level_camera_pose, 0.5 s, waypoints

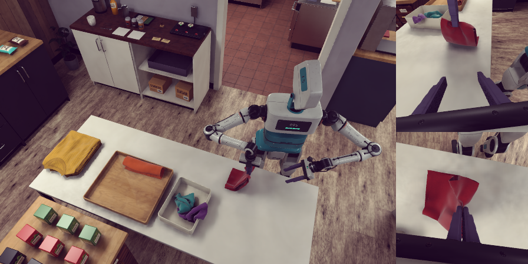R 330 1573 953, 8 100 -3, 93 -9 -36, 3. L 581 1589 938, -77 64 5, 6 0 100, 77. Base. Camera 1721, 0 77 64, 100 1 0
R582893488508600497593491464003 L645897484423564505506500600077 B500500500

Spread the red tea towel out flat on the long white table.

R568881493512599495592487463000
